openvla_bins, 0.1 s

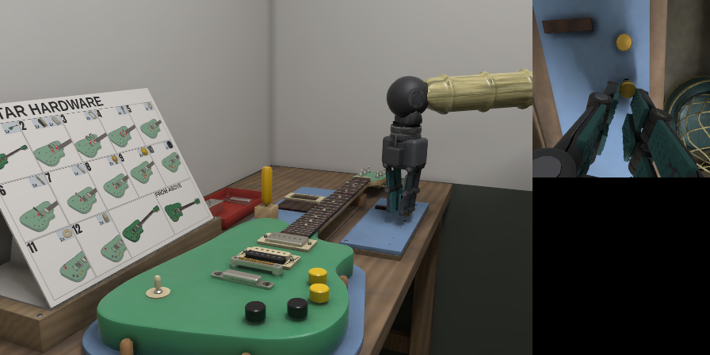R 293 58 1121, 0 97 24, 70 17 -69, 16. Base. Camera 379, 0 -97 -24

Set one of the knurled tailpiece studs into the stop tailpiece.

127 116 124 128 125 127 25 128 128 128
